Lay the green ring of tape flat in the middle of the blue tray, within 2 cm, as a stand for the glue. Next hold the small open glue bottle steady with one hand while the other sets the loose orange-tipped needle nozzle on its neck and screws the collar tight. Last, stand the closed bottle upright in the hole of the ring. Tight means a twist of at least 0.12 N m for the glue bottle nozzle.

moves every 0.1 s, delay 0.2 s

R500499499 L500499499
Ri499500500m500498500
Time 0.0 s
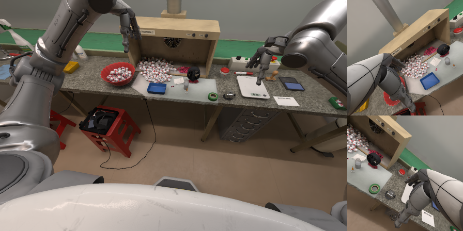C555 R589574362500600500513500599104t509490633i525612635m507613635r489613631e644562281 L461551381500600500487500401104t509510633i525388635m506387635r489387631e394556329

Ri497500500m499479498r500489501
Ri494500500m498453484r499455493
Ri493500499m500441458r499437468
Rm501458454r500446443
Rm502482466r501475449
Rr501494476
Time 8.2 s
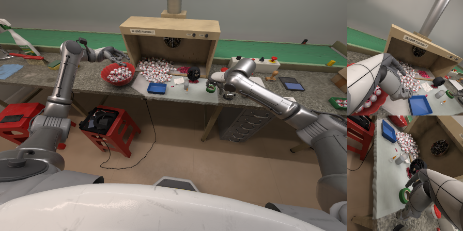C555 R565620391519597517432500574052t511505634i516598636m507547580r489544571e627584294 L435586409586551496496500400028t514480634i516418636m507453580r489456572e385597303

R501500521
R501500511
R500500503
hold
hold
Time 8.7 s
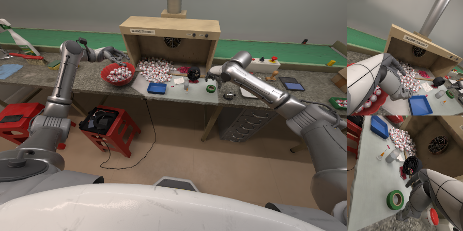C555 R565620402519597517432500574054t511503634i516599636m507547580r489544571e620581302 L435586408586551496496500400028t514480634i516418636m507453580r489456572e385597303

hold
R501510499t500501500i500499500
R501520499t500502500i500497500m500500499r500500499
R501524499t500499500i500500499m501500500r500499500
R500521499501500500500t500499500i500499500m501500500r500499500
R500512498t500500499i500501500m500500501r500500501
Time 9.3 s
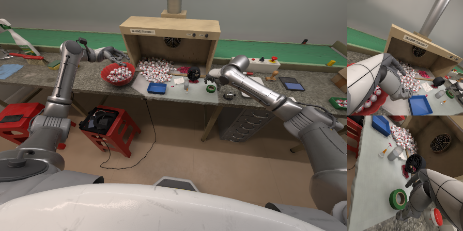C555 R565626402519597517432500574052t511504634i516597636m507547580r489544571e619583301 L435586408586551496496500400028t514480634i516418636m507453580r489456572e385597303

Rm499500500
Rt500501500
Rt500502500i500499500
Rt501505500i500495500
Rt501508500i500492500
Rt501510500i500489500
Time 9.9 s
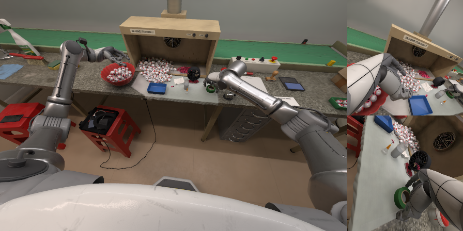C555 R565630402519597518432500574052t511505634i516597636m506547580r489543572e618586300 L435586408586551496496500400028t514480634i516418636m507453580r489456572e385597303

Rt501505500i500495500
Rt500504500i500495500
R500500499t500501500r500500499
Rt500506500i501493500m500500498r500500497
Rt500510499i501489499m500500496
R501500499t500511499r500500497
Rt500511499i501488499m501500497r500500497
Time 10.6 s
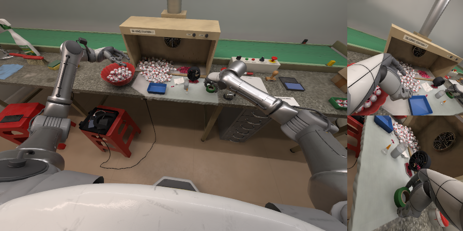C555 R565630402519597518432499574038t513513634i516587636m506547580r489543571e618586300 L435586408586551496496500400028t514480634i516418636m507453580r489456572e385597303

Rt500511499m501500497r500500497
Rt500511499m500500497r500500497
Rt500511499m500500497r500500497
Rt500511499m500500497r500501497
R500498499t500511499m500500497r500501497
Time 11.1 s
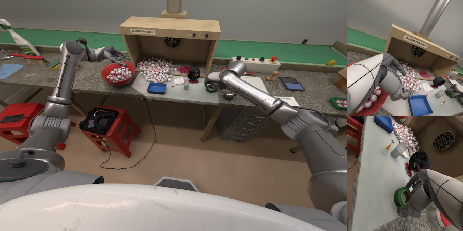C555 R565630402519597518432499574036t513515634i516587635m507547574r489543566e618586300 L435586408586551496496500400028t514480634i516418636m507453580r489456572e385597303

R498486499t500511499m500500497r500501497
R492472500t500511499m500500497r500501498
R479464502500496500500t500511499m500501498
R467463503500492500500t500511499m500501498r500502499e487478521
R460466504500490500500t500511499m500501499
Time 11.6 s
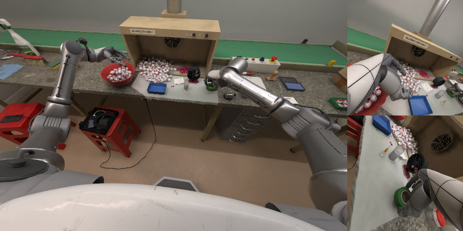C555 R563625402519597518432500574036t513515634i516586635m507547569r489545561e618584301 L435586408586551496496500400028t514480634i516418636m507453580r489456572e385597303

R457470504500489500500t500511499
R455475502500489500500t500511499
R453478501500489500500t500511499
R450485499500488500500t500511499
R449492497500488500500t500511499
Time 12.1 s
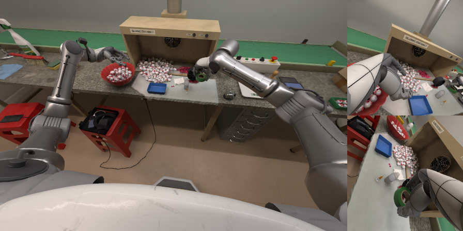C555 R542608404516596521420500560037t513515634i516586636m507548568r489547560e609574312 L435586408586551496496500400028t514480634i516418636m507453580r489456572e385597303

R449499495500487501500t500511499
R450504494500486501500t500511499
R450507493501487500500t500511499
R450509492501488500500t500511499
R450510492500487501500t500511499
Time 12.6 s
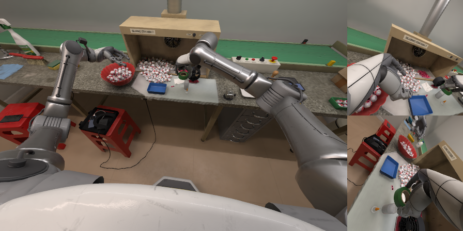C555 R514606403511597524408500540037t513515634i516586636m507548568r489547560e592571321 L435586408586551496496500400028t514480634i516418636m507453580r489456572e386597303

R451511492500487501500t500511499
R452514494501489501500t500511499
R455516496501491500500t500511499
R464517498t500511499
R475515500501498501500t500511499
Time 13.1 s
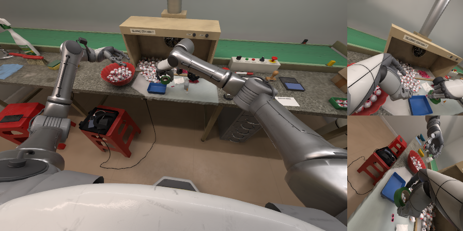C555 R487612400505597526402500518037t513515634i516586636m507548568r489547560e572572325 L435586408586551496496500400028t514480634i516418636m507453580r489456572e386597303

R488508500t500511499
Rt500511499
R502499499t499511499
Rt499511499
Rt499511499
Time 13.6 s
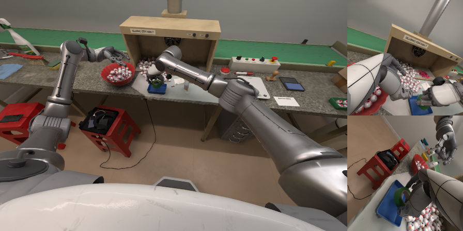C555 R475619400503596526401500512037t513515634i516586636m507548568r489547560e561574325 L435586408586551496496500400028t514480634i516418636m507453580r489456572e386597303

Rt499511499
R501500498t499511499
R502508498t499511499
R502516499499500499500t499511499
R501518499t499511499
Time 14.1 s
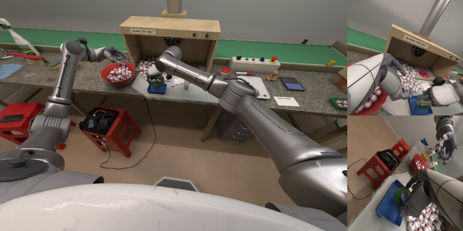C555 R475620400503596526401500513037t513515634i516586636m507548568r489547560e561574325 L435586408586551496496500400028t514480634i516418636m507453580r489456572e386597303

R500515498t499511499
R501511498t499511499e496503499
R501509498t500509499i501492499e497501499
R501504499t500503500i500497500
Rt500499500i500501500
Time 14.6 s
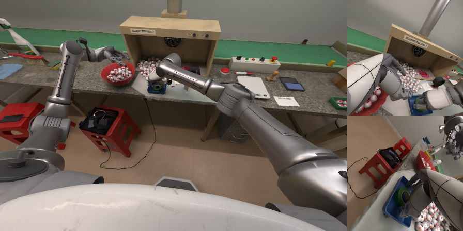C555 R475628400504597525401501513037t513515634i516586636m507548568r489547560e560577324 L435586408586551496496500400028t514480634i516418636m507453580r489456572e386597303

hold
Rt500499500i500501500
Ri500501500
Rt499497500i500504500
Rt499495500i500507500m500499504r500499503
Rt499496500i500507500m500499506r500499506
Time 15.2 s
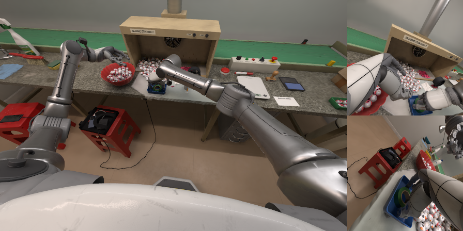C555 R475629400504597525401501513040t512512634i516588635m507548568r489547560e559577324 L435586408586551496496500400028t514480634i516418636m507453580r489456572e386597303

Rt500499500i501506500m500500506r500499506
Rm500500507r500499506
Rm500500506r500498505
Rm500499505r500498504
Ri500499500
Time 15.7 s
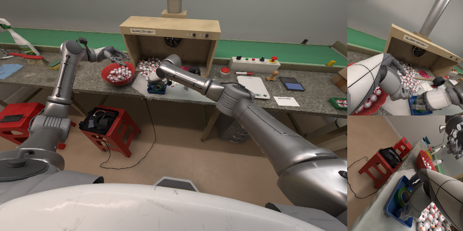C555 R475629400504597525401501513047t512509634i516596635m507547576r489545568e559577324 L435586408586551496496500400028t514480634i516418636m507453580r489456572e386597303

hold
R501497498m500500501
R501485499i500498500
R502470499
R505458498
R511454497500502500500i500498500 L503499498
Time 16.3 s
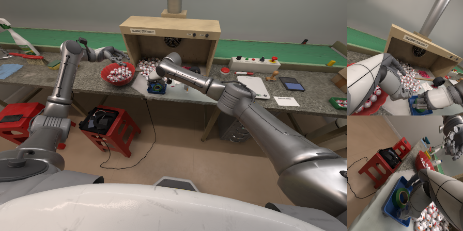C555 R475625400504597526401501513046t512509634i516594635m507547580r489543571e560576324 L435586408586551496496500400028t514480634i516418636m507453580r489456572e386597303

R516461497500508501500t501503500i500495500 L513501498
R519472497499515502500t501507500i500492500 L525503498
R518484497499522504500t502510500i500490500 L537505499
R515492497500528504500t502509500i500489500 L544506498
R514497497500531504500t501508500i500495500 L546507498
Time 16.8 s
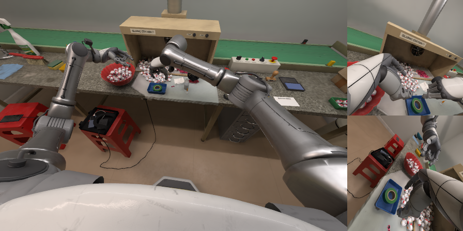C555 R482606399506597525404499528038t512513634i516588635m507547580r489543571e569570326 L442587408586551496496500400028t514480634i516418636m507453580r489456572e387599304

R515498497500531504500t501506500i500495500 L545507497
R516499498500531504500t499499500i500496500m500500499 L546507497
R516500497500531504500i500499500m499500500 L544507498
R516500497500531503500t500499500i500499500 L537505498
R517500497500532503500t500502500i500498500 L528503498499499500500
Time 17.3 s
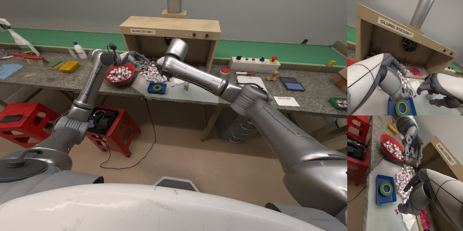C555 R490605398510598519435492575025t514521634i516578635m507547580r489543571e574578323 L466592408586551496495500400028t514480634i516418636m507453580r489456572e397605307

R517500497500532503500t500507499i500493499m500500499r500500499 L515501498
R517500497500531503500t500503500i499500500m501500500r500500501e487505499 L505500498500500500500
R516499497500531503500
R517500497500532503500i500503500r500500501e486498502 L500499499
R517501497500532503500i500501500e492487506
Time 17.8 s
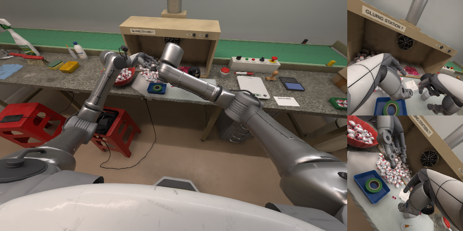C555 R499605397512599512488489599021t514524634i516575635m507547580r489543571e569584321 L476593407586551496496500400028t514480634i516418636m507453580r489456572e403608309

R518500498500531503500e496477510
R518499498499531503500e496473510
R518499497499531503500e494472510
R518498497499531503500e493473509
R518498497499532503500e491473508
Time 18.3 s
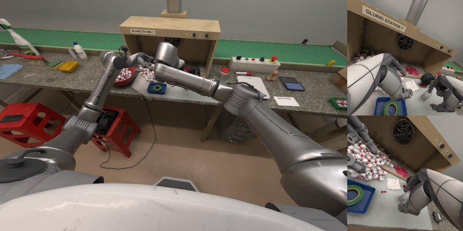C555 R508605396509599505545491589023t514524634i516578635m507547580r489543572e567577324 L476593407586551496496500400028t514480634i516418636m507453580r489456572e403608308

R518500497499532504500e491475507
R517500497499531504500e491475506
R516502498499531504500e489476505
R515505498499530503500e489477503
R516516497500522502500e496486502 L501499499
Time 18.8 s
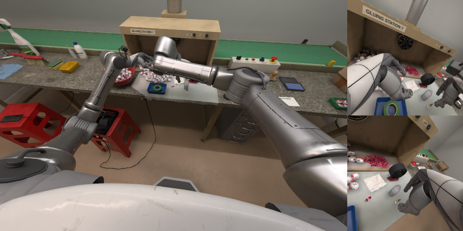C555 R517606395503600501587497549023t514524634i516578635m507547580r489543572e564564327 L476594407586551496496499400028t514480634i516418636m507453580r489456572e403608308

R517527496500513501500e503494501
R514531497499506501500e503497500
R508527498e498497501
R504514498500500500500e499496500
R501503498
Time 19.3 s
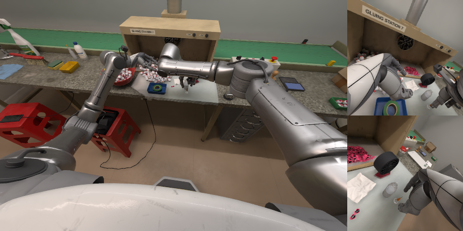C555 R524618394500600500598500521023t514524634i516578635m507547580r489543572e564557329 L476594407586551496496500400028t514480634i516418636m507453580r489456572e403608308

hold
hold
hold
hold
R501508499t500502500i500498500
R501516500e493505499
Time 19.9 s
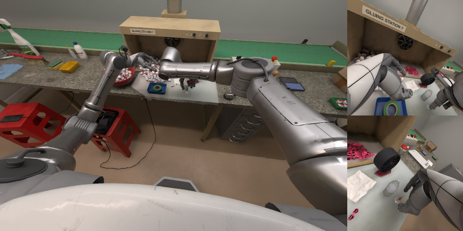C555 R524621394500600500598500521023t514524634i516578635m507547580r489543572e564556329 L476593407586551496496499400028t514480634i516418636m507453580r489456572e403608308

R500518500t501507499i501494499m500500498r500500498e492501499
R500514500501499500500t500502500i500498500m499500500r500500499e494503499
R500512498t500503499i500496499e497506498
R501510498t500499500i500501500r500500501
R501505499
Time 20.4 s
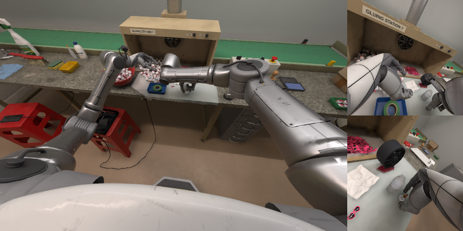C555 R524629395500600500598500522016t515528634i517574635m507547579r489543570e562557329 L476594407586551496496500400028t514480634i516418636m507453580r489456572e404608308

hold
Rt500501501i499499501
Rt500503501i499498501
Ri499497501
Rt501505500i500495500
Rt501506500i500494500
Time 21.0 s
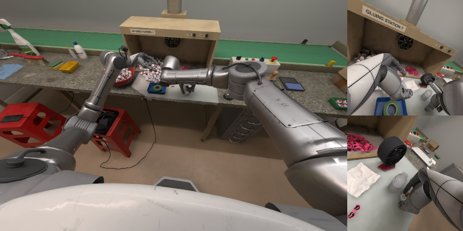C555 R524630395500600501597500522015t515529634i517573635m506547580r489543571e562559329 L476594408586551496496500400028t514480634i516418636m507453580r489456572e404608309

Rt501505500i501493500
Rt501505500i501492499
Rt500501500i500495499
Rt501505498i501492497m500500499r500500499
Rt501509497i502488497m501500497r500500497
